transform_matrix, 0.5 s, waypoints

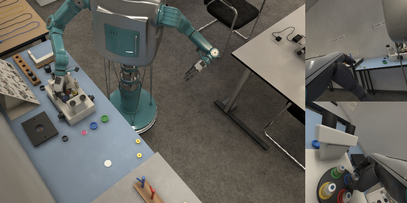R 407 -280 129, 0 1 -100, 100 -1 0, 15, tips 15 26 124, 16 67 125, 7 45 70. L 45 399 150, 46 -58 -67, -83 -1 -55, 96, tips 15 12 123, 21 -106 124, 4 -106 125. Base. Camera 1150 403 1471, -54 -10 -84, -27 96 6
right matrix: 0.013 1.000 -0.004 0.407 1.000 -0.013 0.006 -0.280 0.006 -0.004 -1.000 0.129; gripper: 0.015; thumb: 0.015 0.026 0.124; index: 0.016 0.067 0.125; middle: 0.007 0.045 0.070
left matrix: -0.313 -0.832 0.457 0.045 -0.815 -0.012 -0.580 0.399 0.488 -0.554 -0.674 0.150; gripper: 0.096; thumb: 0.015 0.012 0.123; index: 0.021 -0.106 0.124; middle: 0.004 -0.106 0.125
base: 0.000 0.000 0.000

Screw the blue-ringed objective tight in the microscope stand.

right matrix: 0.014 1.000 -0.004 0.407 1.000 -0.014 0.007 -0.280 0.007 -0.004 -1.000 0.129; gripper: 0.000; thumb: 0.004 0.039 0.123; index: 0.027 0.054 0.123; middle: 0.006 0.045 0.069
